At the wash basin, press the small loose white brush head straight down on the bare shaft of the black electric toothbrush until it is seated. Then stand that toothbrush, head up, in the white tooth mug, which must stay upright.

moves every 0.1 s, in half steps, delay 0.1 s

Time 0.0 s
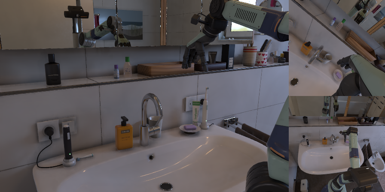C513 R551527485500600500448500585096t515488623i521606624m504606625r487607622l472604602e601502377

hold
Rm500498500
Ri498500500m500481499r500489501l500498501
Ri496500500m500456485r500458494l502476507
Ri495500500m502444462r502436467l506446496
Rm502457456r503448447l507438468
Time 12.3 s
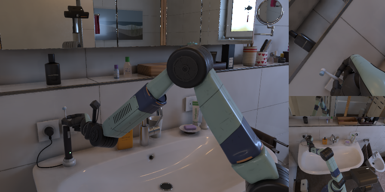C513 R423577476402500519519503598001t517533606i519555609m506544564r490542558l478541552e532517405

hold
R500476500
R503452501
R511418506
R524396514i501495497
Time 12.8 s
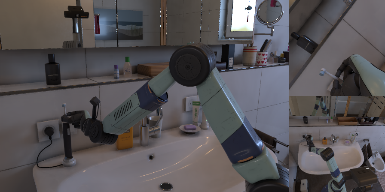C513 R423572476402500519519503598001t517533606i519555609m506544564r490542558l478541552e533516404

R535378520
R544370525
R546366526
R546366526
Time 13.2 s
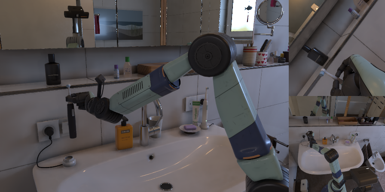C513 R429552479402500519519503598001t517533606i519555609m506544564r490542558l478541552e544509401

R549364527
R549364527
R554368529
R558372533
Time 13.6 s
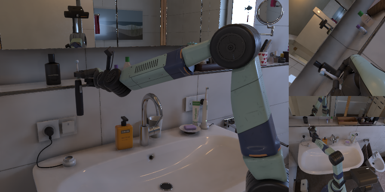C513 R437530484402500519519503598001t517533606i519555609m506544564r490542558l478541552e556504397

R569378537502502499500
R578386544
R588400551
R597412558
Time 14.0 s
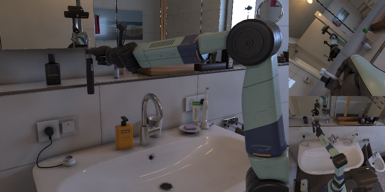C513 R449510490402501520520503598001t517533606i519555609m506544564r490542558l478541552e565502392

R606428562
R615442567
R619462572502502499500
R622476573
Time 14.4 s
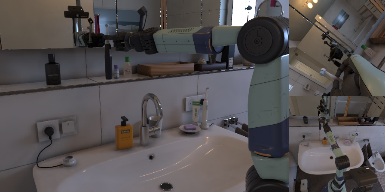C513 R466498501402501520520502598001t517533606i519555609m506544564r490542558l478541552e571501390

R623488575
R623498575
R622512578
R617528577503500501500
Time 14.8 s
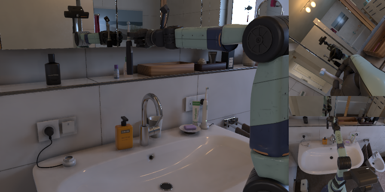C513 R487496514402501520520502598001t517533606i519555609m506544564r490542558l478541552e575500391

R609546579
R600564578
R584584577t500501499i501495496e475508553
R569600572500502500500e472512560
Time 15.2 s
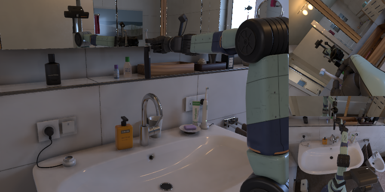C513 R504504527402500520520501598001t517533606i519555609m506544564r490542558l478541552e572501395

R548616564
R535626559
R523632553500502500500
R521632552
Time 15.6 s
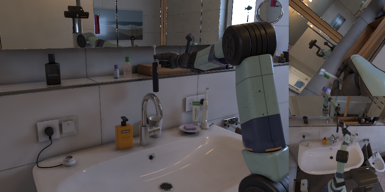C513 R513524537402500521521501598001t517533606i519554608m506544564r490542558l478541552e567503406

R516626546
R513616540500502500500
R506598528
R502576519
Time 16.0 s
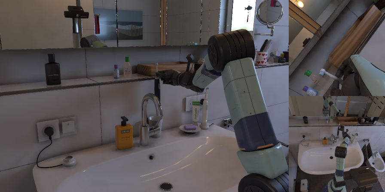C513 R515544545402500522522500598001t517533606i519554608m506544564r490542558l478541552e561508418

R500546511
hold
hold
hold
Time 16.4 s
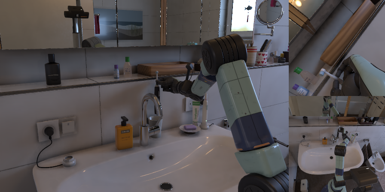C513 R515552547402500522522500598001t517533606i519554608m506544564r490542558l478541552e558511424

hold
R497518497
R493538494
R491562495
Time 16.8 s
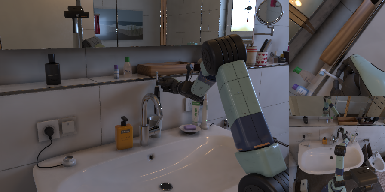C513 R515553547402500522522501598001t517533606i519554608m506544564r490542558l478541552e558511424

R495576498e472524532
R497588499
R500590500
R502586499
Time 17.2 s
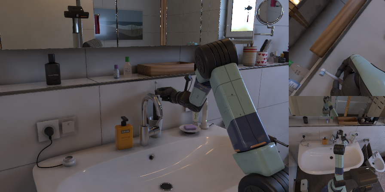C513 R514566546402500522522501598001t517533606i519554608m506544564r490542558l478541552e554515428

R502576499
R500560500
R500542500
R500528500
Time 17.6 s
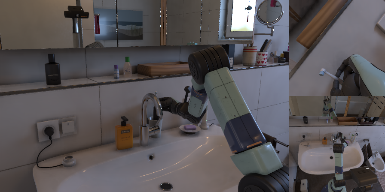C513 R514578546402500522522501598001t517533606i519554608m506544564r490542558l478541552e551520435

R500520500
R500514500
hold
R500502500
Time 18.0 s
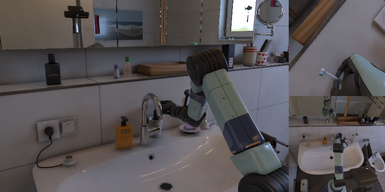C513 R514582546402500522522500598001t518533606i519554608m506544564r490542558l478541552e550522437

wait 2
Rt500501500i501498499
Rt499500500i500499500
Rt500498500i500502500
Rt500495501i499504500
Rt499489499i498514499m500500502r500500502l500500502
Ri498514499m500499506r500500503l500500503
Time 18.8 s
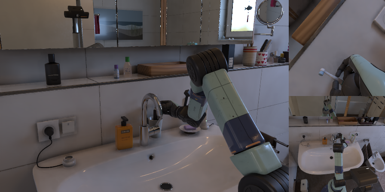C513 R514582546402500522522501598005t518531607i519556608m506544564r490542558l478541552e550522437

Rt499497499i499509499m500500506r500499504l500499503
Rt500502500i500502500m500500506r500500504l500500503
R512498497m500500505l500500502
R530494493r500500502l500500502
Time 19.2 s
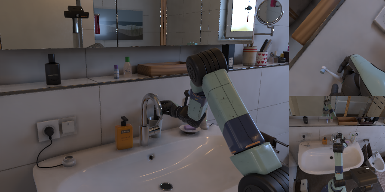C513 R514582546402500522522501598018t517524606i517569607m506544570r490541562l478540556e550522437

R554482483r500500502
R571468469
R581454456l501500501
R580444449r500499501
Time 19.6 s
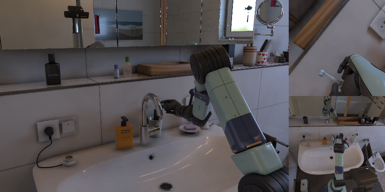C513 R521579544403500522522501597016t517525606i517568608m506544574r490542564l478540558e553519435

R572444451
R558452459r500499501l500499501
R540466471
R524482485
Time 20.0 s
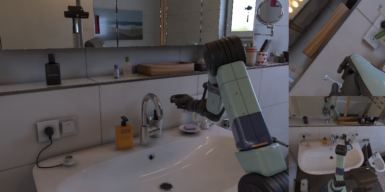C513 R534570536403500522522501597016t517525606i517568608m506544574r490541565l478540558e560512427

R510492493
Rl501500501
hold
hold
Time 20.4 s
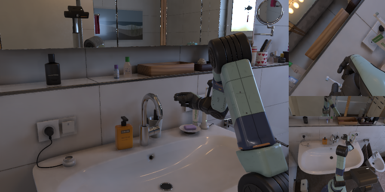C513 R537568534402500522522501597016t517525606i517568608m506544574r490540566l478539559e562510424

hold
hold
hold
hold
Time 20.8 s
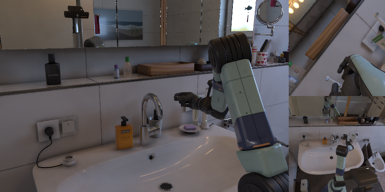C513 R537568534402500522522501598016t517525606i517568608m506544574r490540566l479539560e562510424

hold
hold
hold
hold
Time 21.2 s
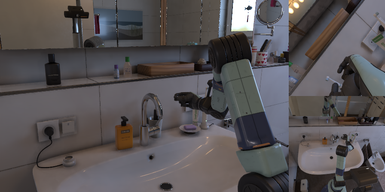C513 R537568534402500522522501598016t517525606i517568608m506544574r490540566l479539560e562510424

done
